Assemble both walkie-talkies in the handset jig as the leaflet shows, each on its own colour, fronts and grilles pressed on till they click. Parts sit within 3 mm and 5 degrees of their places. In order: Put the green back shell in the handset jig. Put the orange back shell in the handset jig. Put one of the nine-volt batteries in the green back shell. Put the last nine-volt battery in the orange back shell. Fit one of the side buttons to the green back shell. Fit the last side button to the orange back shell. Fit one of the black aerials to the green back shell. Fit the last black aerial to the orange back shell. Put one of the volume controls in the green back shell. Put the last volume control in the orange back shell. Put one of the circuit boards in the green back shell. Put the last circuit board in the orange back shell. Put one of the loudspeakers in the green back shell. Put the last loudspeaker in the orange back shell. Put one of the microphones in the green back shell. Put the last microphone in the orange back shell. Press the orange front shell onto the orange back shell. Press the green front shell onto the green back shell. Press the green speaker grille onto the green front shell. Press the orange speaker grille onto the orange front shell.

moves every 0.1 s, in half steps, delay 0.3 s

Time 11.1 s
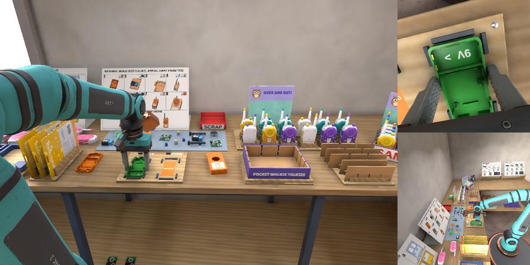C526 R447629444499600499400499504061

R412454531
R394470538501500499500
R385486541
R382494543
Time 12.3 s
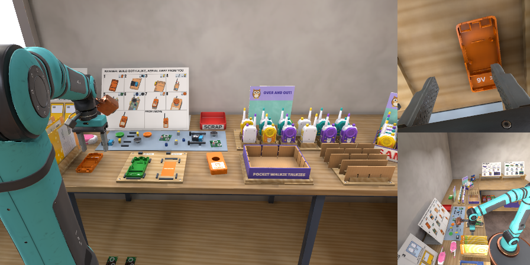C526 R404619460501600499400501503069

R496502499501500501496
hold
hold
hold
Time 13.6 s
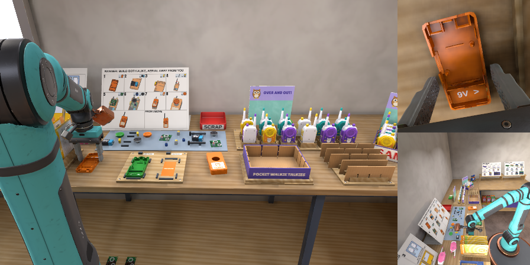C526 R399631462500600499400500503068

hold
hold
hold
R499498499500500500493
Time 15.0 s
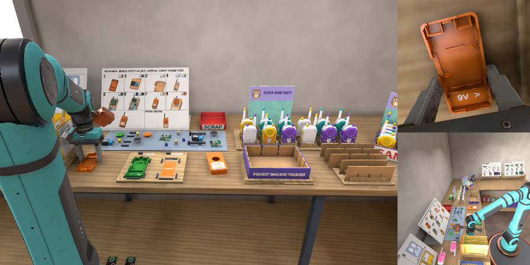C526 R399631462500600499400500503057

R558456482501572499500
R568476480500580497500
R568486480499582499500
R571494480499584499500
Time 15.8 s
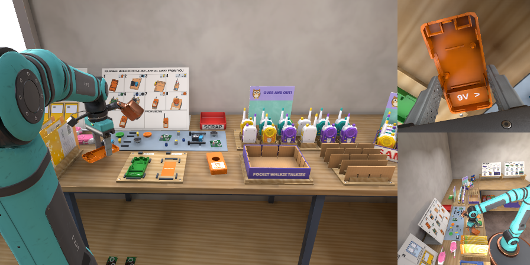C526 R416619458499600500427500568057

R571498480499584499500
R571498480499584499500
R571498480500584497500
R571500480500584497500
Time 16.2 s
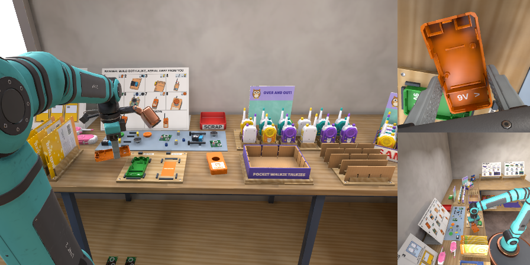C526 R428619455499600500469500595057

R569500482499584499500
R569500482499584499500
R569498482500582500500
R569498479499582499500
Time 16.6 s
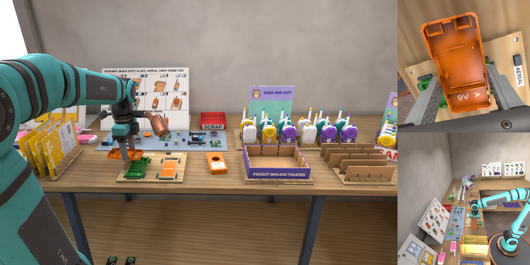C526 R440619452499600500519500598057

R569498479499582499500
R568498480499584499500
R569498482500582500500
R567500482500580500500
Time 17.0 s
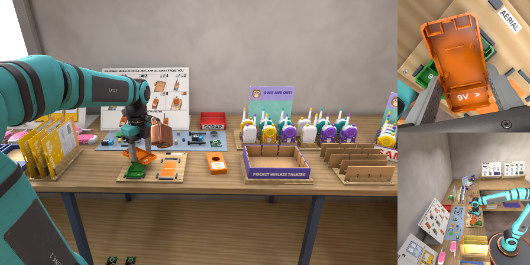C526 R452619448499600500563501577057

R562504483499576499500
R558510485499570499500
R552516485500564497500
R542526486501550499500
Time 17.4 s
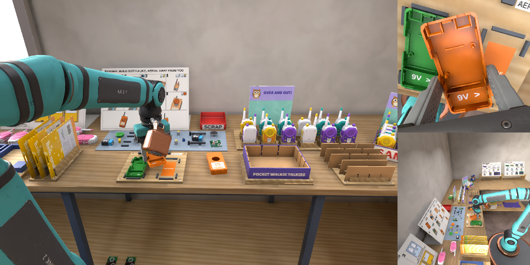C526 R464620446499600501592501538057

R531532489500538500500
R517526494500520500500
hold
hold
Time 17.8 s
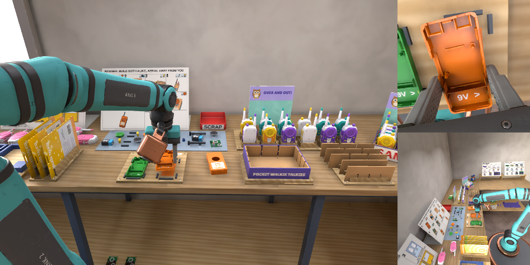C526 R473623443500600501600500503057

R499498499
hold
R499500499
R497506497500502500500
R497514497
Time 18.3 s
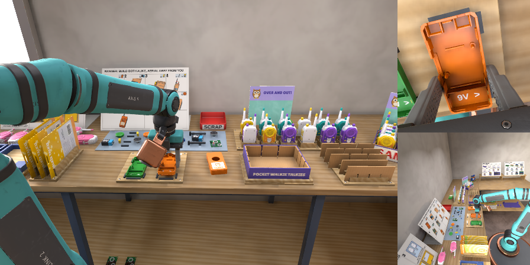C526 R474626443500600501600500497057

R497518497
R499516499
hold
R499504499
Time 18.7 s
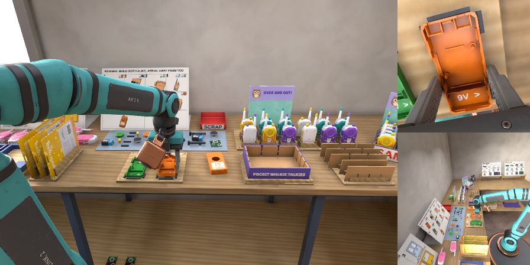C526 R474627443500600501600500496057

hold
hold
R499502499499500499515
R499500499499500499504
hold
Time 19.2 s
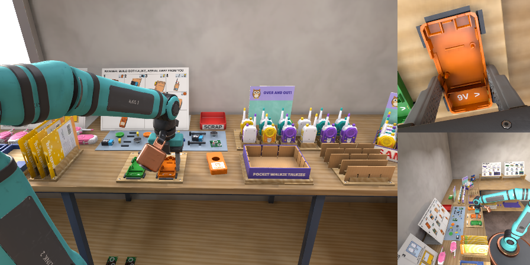C526 R474629443500600501600500496057

hold
R499498499
hold
hold
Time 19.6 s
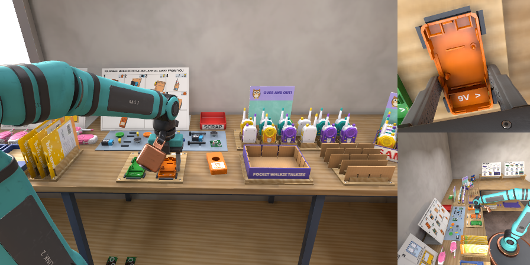C526 R474629443500600501600500496061

hold
R499472499
R496448501501498501503
R474430517501484501500
R449432537500468500492
R422448558500450500500
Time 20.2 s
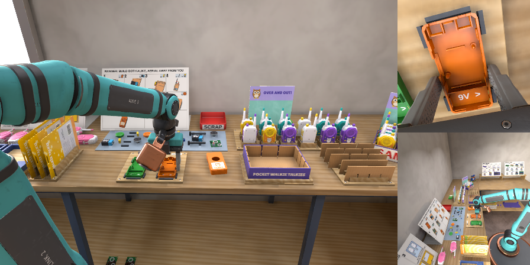C526 R474628443500600500600500496061

R405464569500440500497
R395480576500434500500
R394490577500434500497
R392494579501432501500
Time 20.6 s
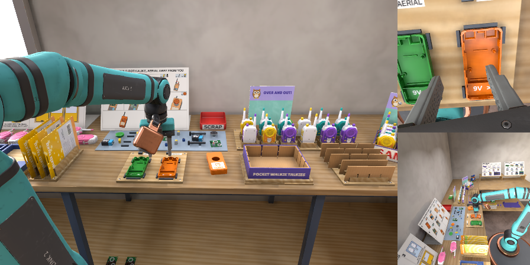C526 R465617449500600501599500516053

R392498579501432501496
R391498577501432501500
R392500576501432501497
R392500576500432503500
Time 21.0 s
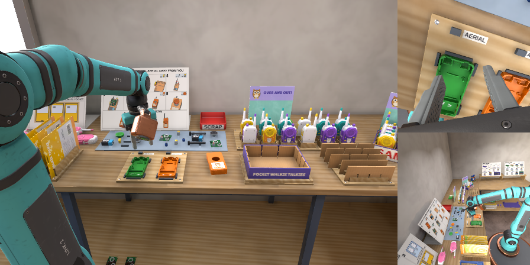C526 R448615463500600500585500553046

R395500576500434503497
R397502575501434501500
R401506573501436501500
R404510570501438501500
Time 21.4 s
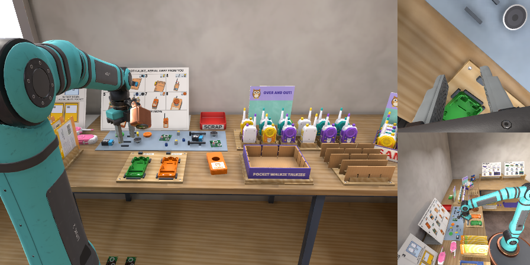C526 R429615476500600500557500582040

R409516565501444501497
R426524553501454501500
R446530537501466501500
R470524521
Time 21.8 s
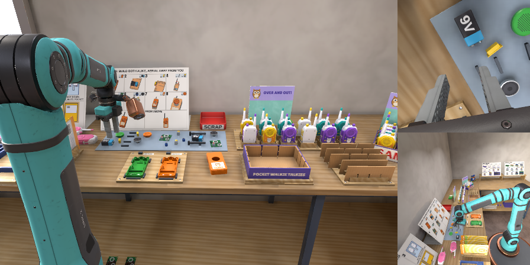C526 R413616489500600499523501597037

R486512508501492501500
hold
hold
R500498497
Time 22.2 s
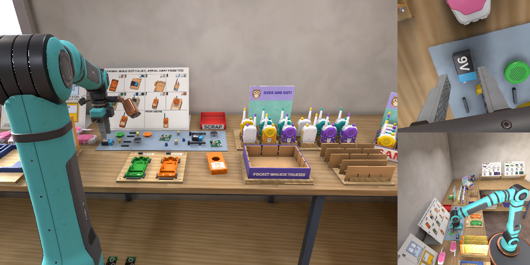C526 R404621495500600499504501600037

R500502497
R500516497
R501530499501498499500
R501536499
R501530499
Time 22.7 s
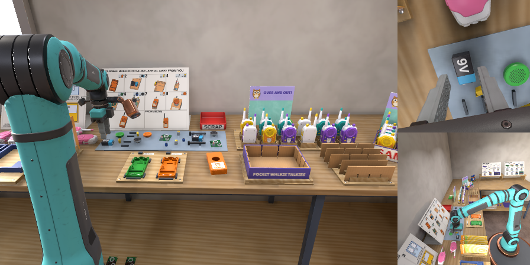C526 R404622495499600500504500600037

hold
R500506497
hold
R500498497500500500482
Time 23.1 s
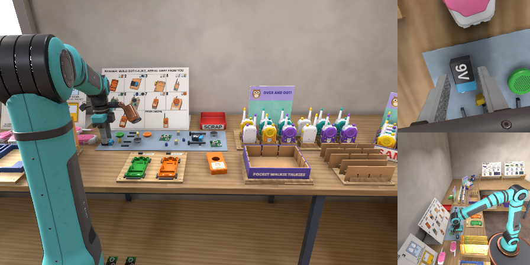C526 R404627496500600500503500600037

hold
hold
hold
hold
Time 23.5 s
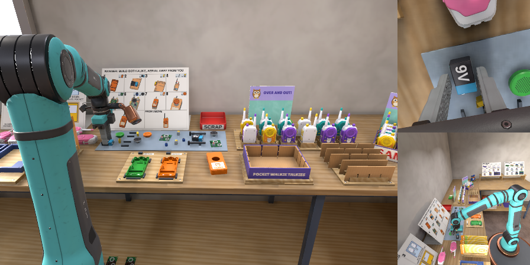C526 R404628495500600500503500600026

R499496499500500500493
R499496499500500500504
hold
R500498497
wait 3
R500484497
R501468493
R514444475
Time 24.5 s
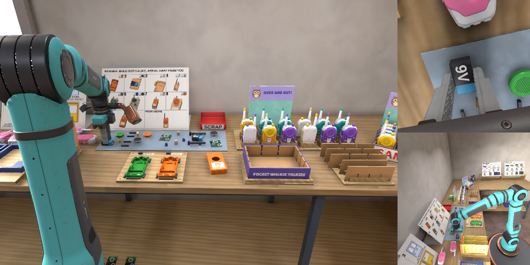C526 R404628496500600500503500600026

R533432451
R553438422
R565454404
R572474394
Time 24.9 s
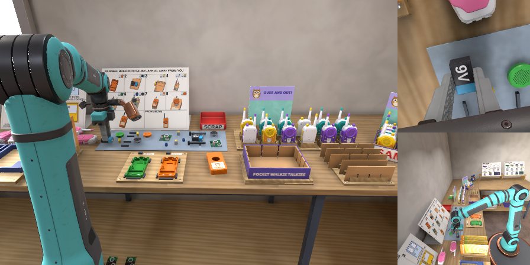C526 R405623494500600500503500600026

R575484391
R577490390
R577494390
R575498391
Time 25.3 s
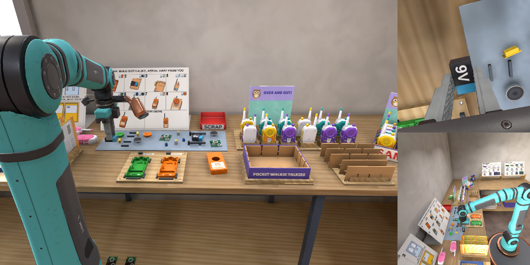C526 R416615478499600500503500600026

R574500393
R570502397
R567506403
R561510411
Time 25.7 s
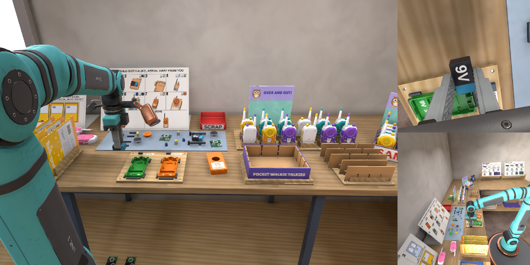C526 R429615460499600500503500600026

R555516420
R544524437
R530532453
R517526475
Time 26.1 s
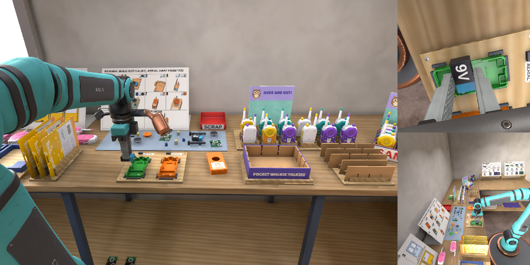C526 R441616444499600500503500600026

hold
hold
hold
hold
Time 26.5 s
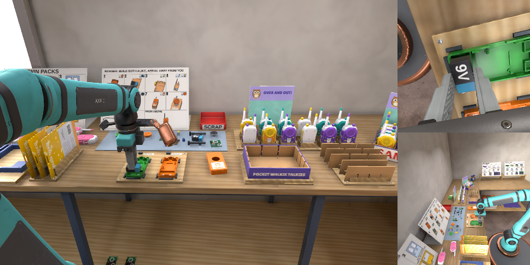C526 R446621436500600500503500600026

R499484499
R499474499
R499484499
R499504499501500499500
hold
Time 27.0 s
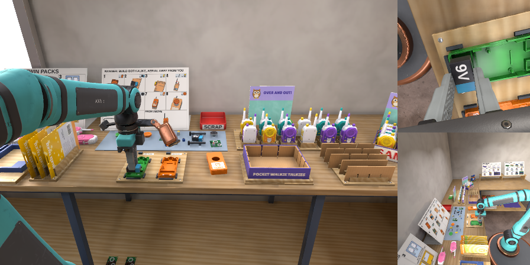C526 R446620436500600500503500600026

hold
R499500499
hold
hold
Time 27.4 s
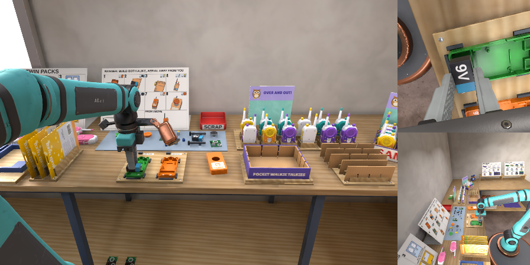C526 R446620436500600500503499600026

R499506499
R499512501
R499518501
R499516499
R499516499
R499514499
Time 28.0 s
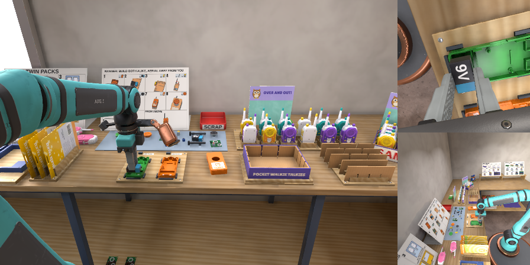C526 R446621436500600501503499600026

R499510499
hold
hold
hold
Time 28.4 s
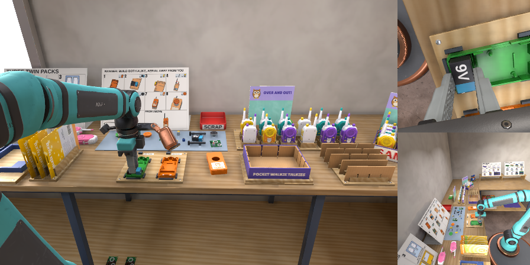C526 R446625436500600501503499600026

R499500499500500500515
R499500499500500500504
hold
hold
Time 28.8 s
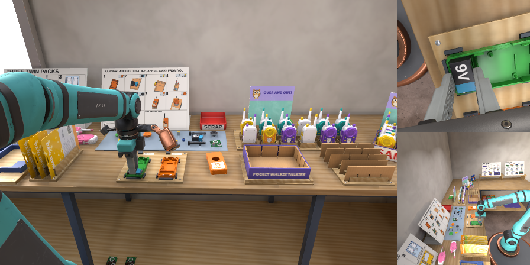C526 R446625436500600501503499600026

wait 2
R499484499
R503470503501498499503
R518454524501484499500
R538448550500470500503
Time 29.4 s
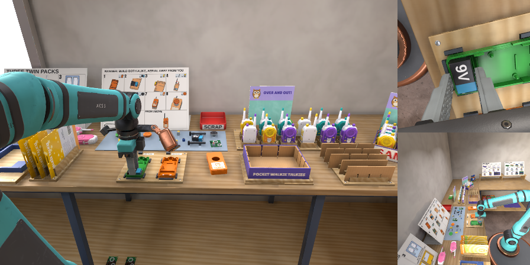C526 R446626436500600500503500600030

R559456577500456500500
R570470591500448500504
R576482596500442500500
R577490598500440500504
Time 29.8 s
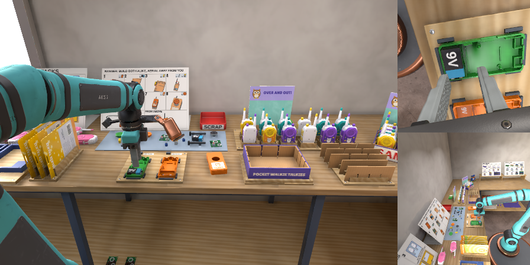C526 R450618441500600501492499600036

R579494599500440500500
R579498599501442499503
R579498599501442499500
R579500599501442499504
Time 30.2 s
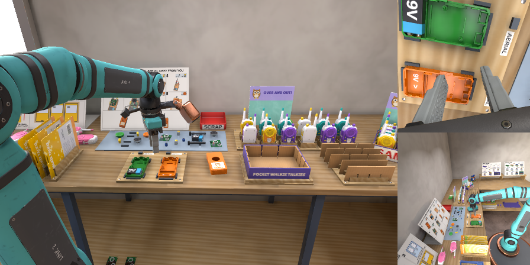C526 R463615458499600500460500591044

R579500596501442499500
R577500595501442499503
R576502594501444499500
R573504591501444499503
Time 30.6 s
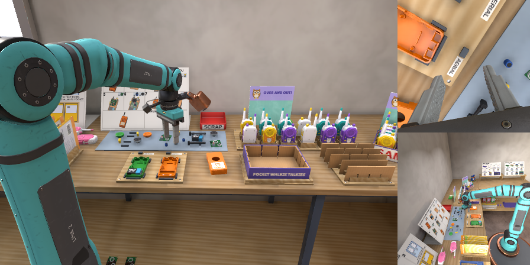C526 R476615475499600500431500572051

R570510588500448500500
R566514581500452500500
R554524565500462500500
R538528547501472499500
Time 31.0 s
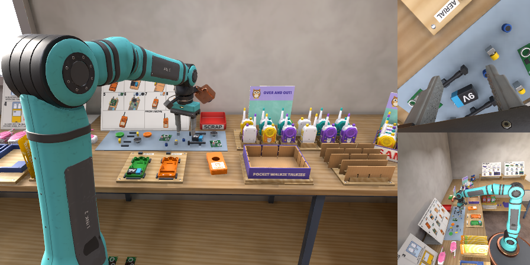C526 R489616491500600500410500544057

R521522524501484499500
R508510509501492499504
R503500500
R500498497503500500497
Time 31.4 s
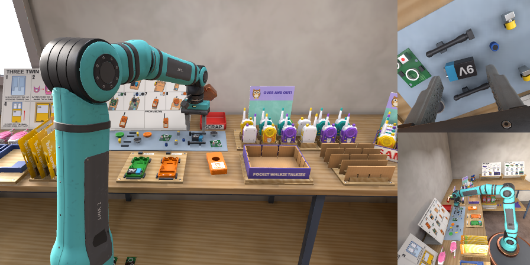C526 R498621502500600499403500524057

hold
hold
R499496499500500500500
hold
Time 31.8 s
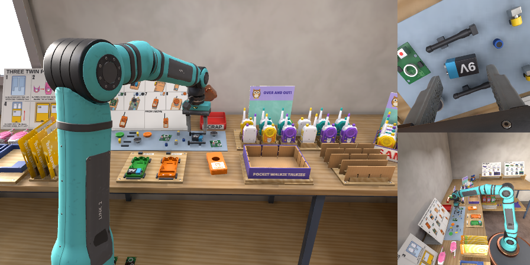C526 R499621503500600500402500521058

hold
hold
R503516494
R506534492
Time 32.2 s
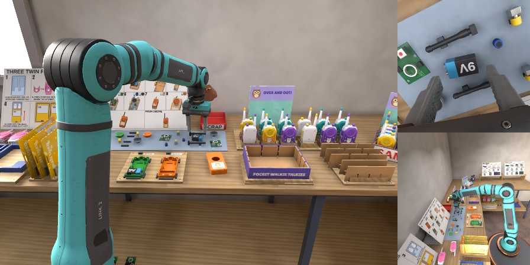C526 R499621503500600500402500522058

R506542492
R503534494
R500520497
hold
hold
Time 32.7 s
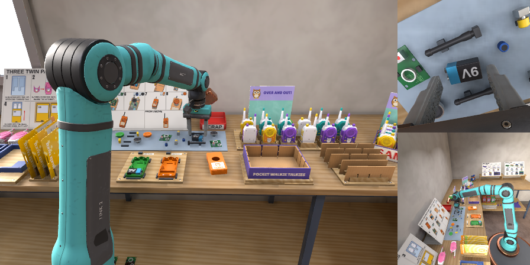C526 R500626503500600500402500522058

R499496499500500500482
hold
hold
hold
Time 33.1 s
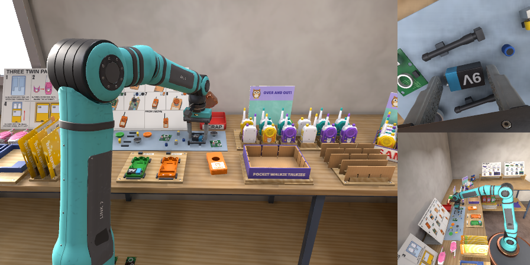C526 R500629502500600500402500522058

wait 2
R500484497
R499468493
R490444470500498500500
R478432443500496500500
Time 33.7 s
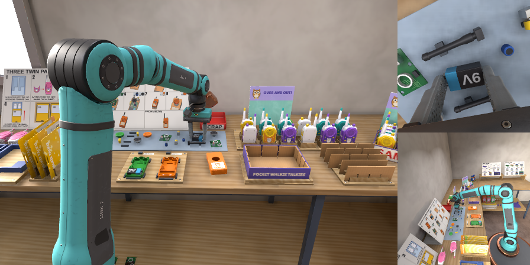C526 R500629503500600500402500522048

R466436412500494500500
R458452392500492500500
R455472381500490500500
R451484377500490500500
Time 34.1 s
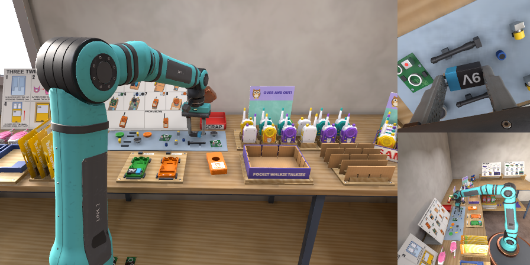C526 R498620497500600500402500520048

R450492375500490500500
R450494375499492501500
R452498378499492501500
R455498381499492501500
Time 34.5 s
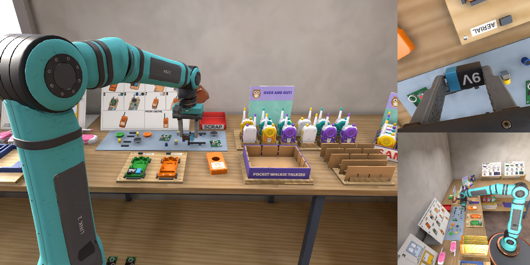C526 R490616477500600500401500515048

R457502385500492500500
R459504391500492500500
R461510398500492500500
R464516409500492500500
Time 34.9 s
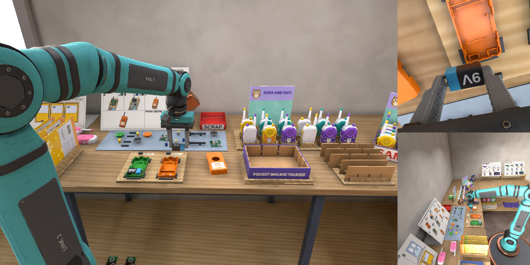C526 R482616457500600500400500510048

R472524429
R480530449
R489524472
hold
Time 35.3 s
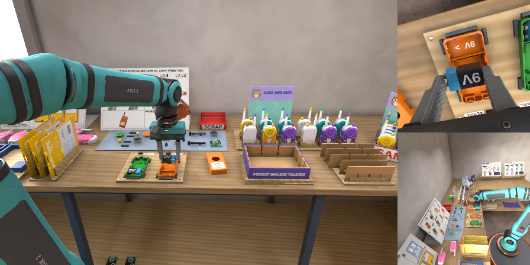C526 R476618440500600501400500505048

R497502497500498500500
R499498499
hold
hold
